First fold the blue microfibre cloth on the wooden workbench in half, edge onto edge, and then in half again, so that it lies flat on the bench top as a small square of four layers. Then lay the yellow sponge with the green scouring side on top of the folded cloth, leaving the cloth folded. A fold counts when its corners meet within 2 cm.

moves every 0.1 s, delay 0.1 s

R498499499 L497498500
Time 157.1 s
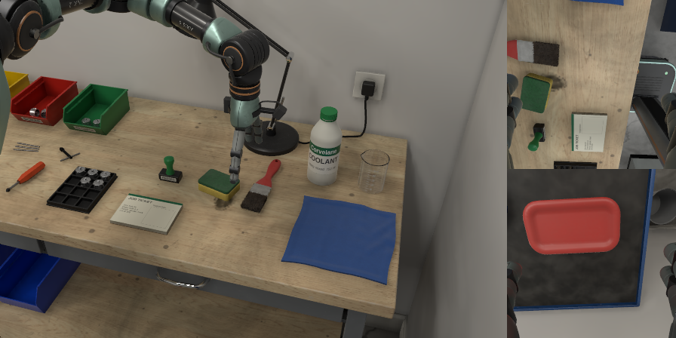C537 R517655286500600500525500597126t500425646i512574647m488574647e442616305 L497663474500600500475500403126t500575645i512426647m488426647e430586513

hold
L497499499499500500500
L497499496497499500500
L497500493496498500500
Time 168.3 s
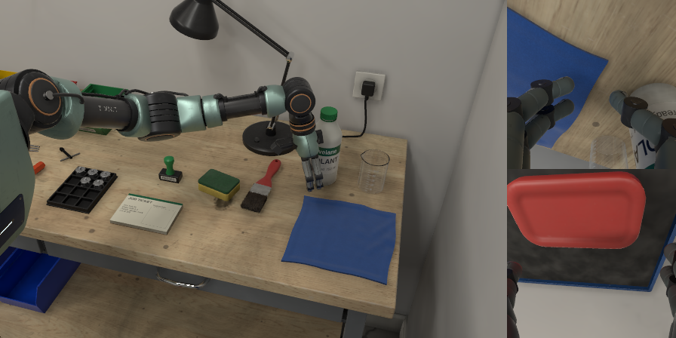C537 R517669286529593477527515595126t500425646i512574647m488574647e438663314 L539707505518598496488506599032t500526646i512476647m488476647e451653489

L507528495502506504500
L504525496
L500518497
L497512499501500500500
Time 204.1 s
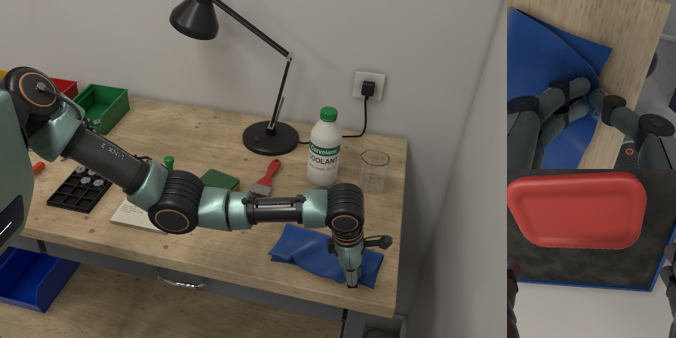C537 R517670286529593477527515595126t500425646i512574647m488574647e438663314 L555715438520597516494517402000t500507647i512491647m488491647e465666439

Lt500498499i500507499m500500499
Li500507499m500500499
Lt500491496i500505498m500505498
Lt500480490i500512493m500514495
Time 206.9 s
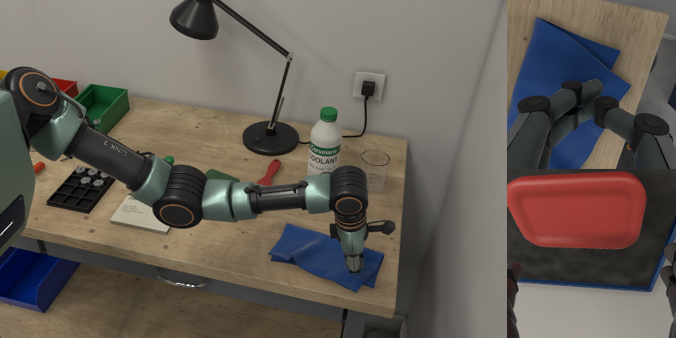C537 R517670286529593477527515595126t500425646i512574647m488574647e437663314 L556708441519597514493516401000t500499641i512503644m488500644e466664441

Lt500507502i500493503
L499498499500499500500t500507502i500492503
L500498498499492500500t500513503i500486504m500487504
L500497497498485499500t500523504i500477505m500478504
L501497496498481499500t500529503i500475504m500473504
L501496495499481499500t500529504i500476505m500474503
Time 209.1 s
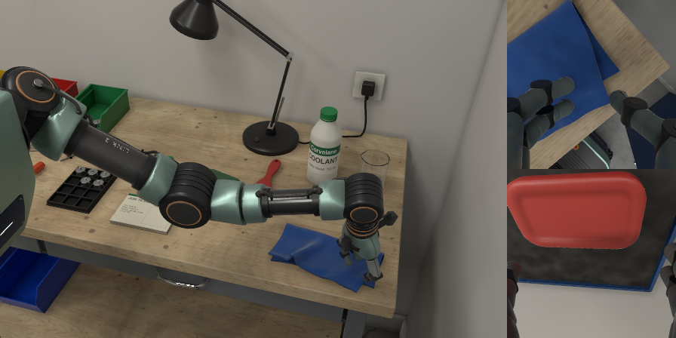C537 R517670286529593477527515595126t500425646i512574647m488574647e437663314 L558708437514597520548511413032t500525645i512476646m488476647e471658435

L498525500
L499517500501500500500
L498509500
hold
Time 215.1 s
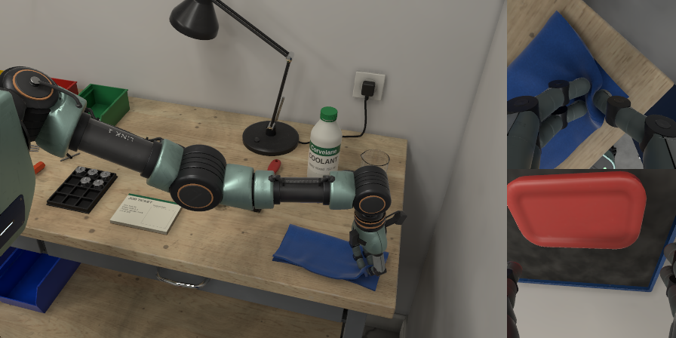C537 R517670286529593477527515595126t500425646i512574647m488574647e437663314 L565711442515598511538504407022t500520645i512481646m488481646e476650439

Lt500505500i500494500m500495500
Lm500499500
hold
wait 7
L497497500
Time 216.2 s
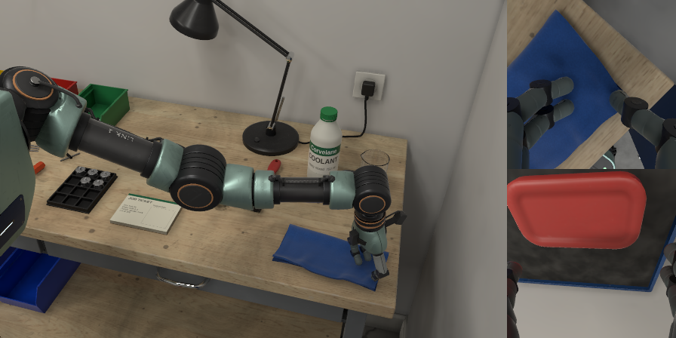C537 R517670286529593477527515595126t500425646i512574647m488574647e437663314 L564711442515598511538504407032t500525645i512476647m488476646e476650439

L497490500500502500500
L497483501500505501500
L495478501500514502500
L493477502500523503500
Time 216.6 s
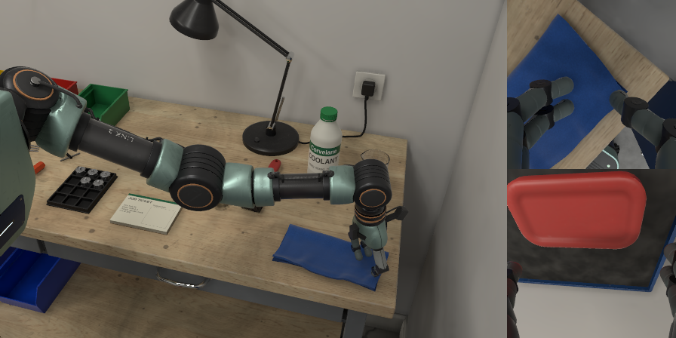C537 R517670286529593477527515595126t500425646i512574647m488574647e437663314 L564706442514599509529505404032t500525645i512476647m488476646e475651440

L492478503500528503500
L493481503500527503500
L495489502500517502500
L497495500
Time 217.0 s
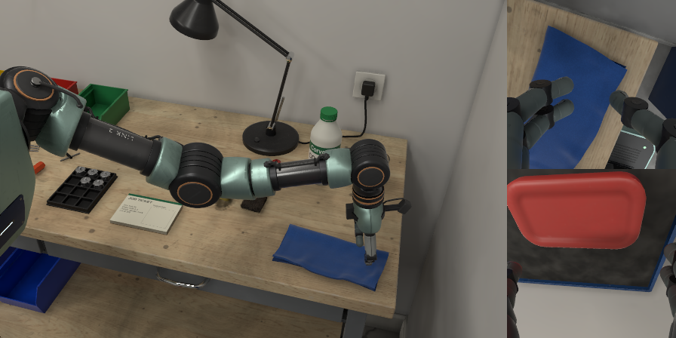C537 R517670286529593477527515595126t500425646i512574647m488574647e437663314 L562699443513599505494505400032t500525645i512476647m488476646e475652444

hold
hold
L488499506501513502500
L477499511502526503500
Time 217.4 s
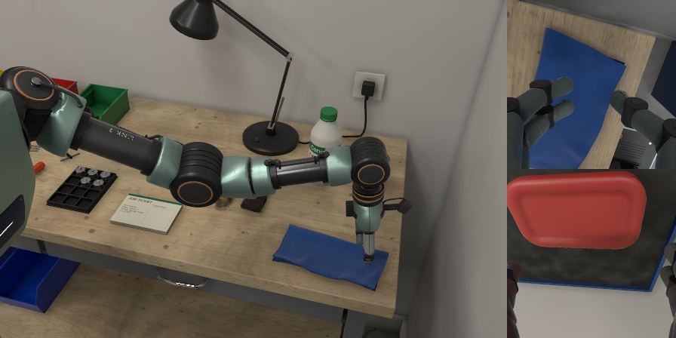C537 R517670286529593477527515595126t500425646i512574647m488574647e437663314 L560699444512599504488506401032t500525645i512476647m488476646e474653444

L472500515503533503500
L473500514503533502500
L474500514502533502500
L474500514502532502500
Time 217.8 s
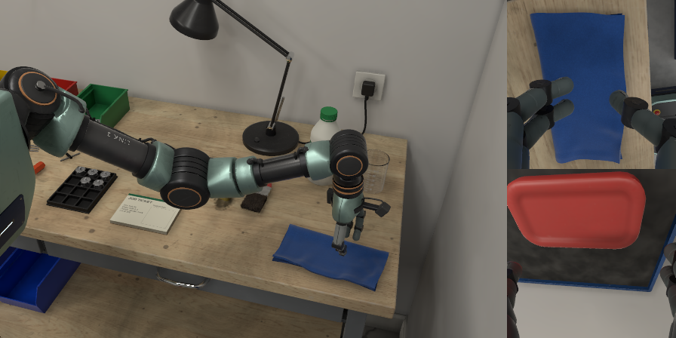C537 R517670286529593477527515595126t500425646i512574647m488574647e437663314 L549699450511599503443508418032t500525645i512476647m488476646e466662453

L475499513502532502500
L475500514502533502500
L475500514502533502500
L474500514502533502500
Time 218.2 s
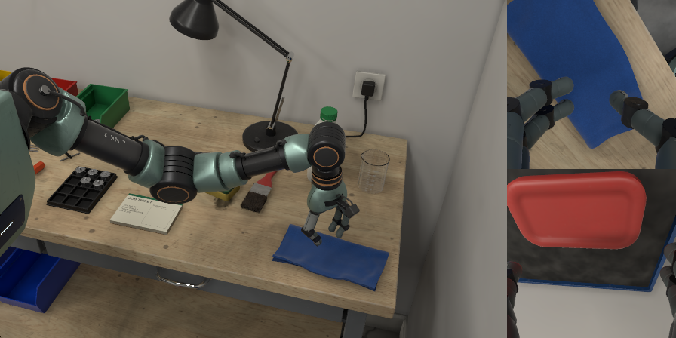C537 R517670286529593477527515595126t500425646i512574647m488574647e437663314 L539699455509600501412509453032t500525645i512476647m488476646e459666463

L474499514502533502500
L475499514502532501500
L475500514502532501500
L474500513501533501500
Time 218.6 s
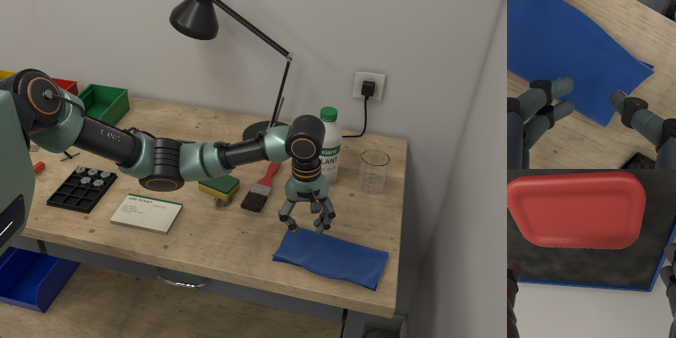C537 R517670286529593477527515595126t500425646i512574647m488574647e438663314 L529700461508600500400508499032t500525645i512476647m488476646e450668474

L476499512501530501500
L478499511501527501500
L486499507500517501500
hold
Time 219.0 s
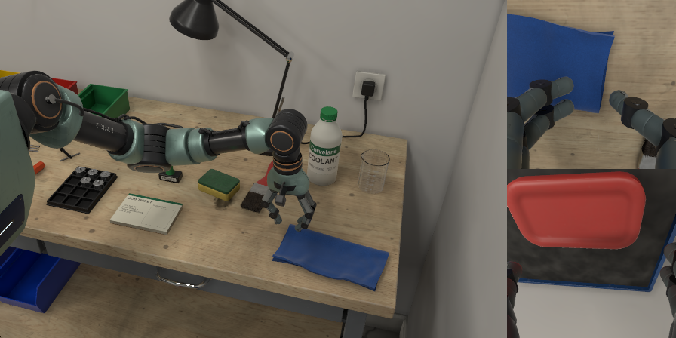C537 R517670286529593477527515595126t500425646i512574647m488574647e438663314 L521700465507600499406507535032t500525645i512476647m488476646e443665484

hold
hold
hold
hold
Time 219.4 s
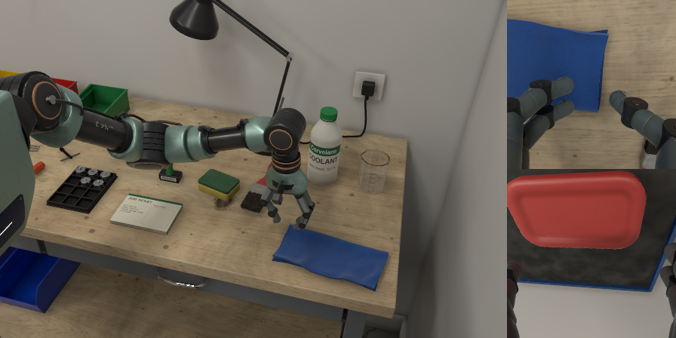C537 R517670286529593477527515595126t500425646i512574647m488574647e438663314 L521700465506600498407506535032t500525645i512476647m488476646e443665484

L499510499
L500523498
L501530498
L502529498
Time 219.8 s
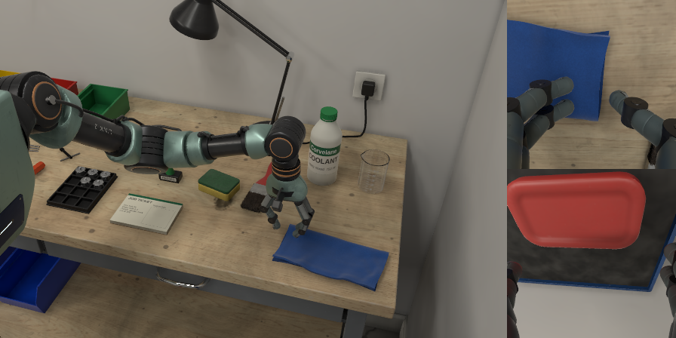C537 R517670286529593477527515595126t500425646i512574647m488574647e438663314 L521708465506600498406506535032t500525645i512476647m488476646e442668482

L501524499
L499517499
L498509500
Li500501500
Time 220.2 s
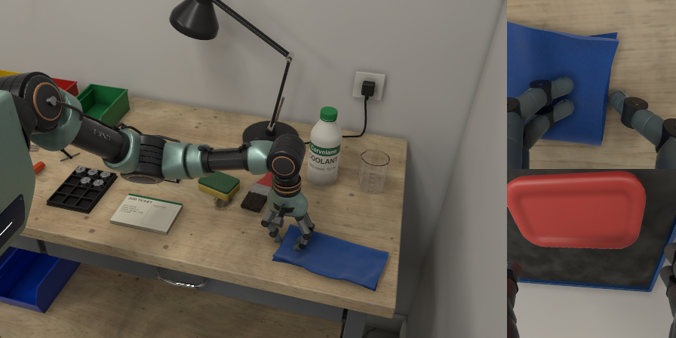C537 R517670286529593477527515595126t500425646i512574647m488574647e438663314 L522716465506600498406507535032t500525645i512476646m488476646e441671479

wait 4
L498501500
L498502500m500500501
hold
hold
Li500501501m500499501
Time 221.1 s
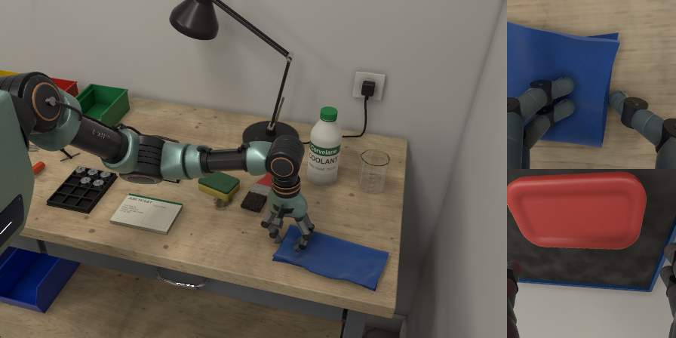C537 R517670286529593477527515595126t500425646i512574647m488574647e438663314 L522716465507600498407507535032t500525645i512476647m488477647e441671479

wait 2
L499502500t500496500i500506500m500505500
L501502499
L502502499500500502500t500496500m500505500
L502502499t500496500i500506500m500505500
L501502499t500496500i500505500m500505500
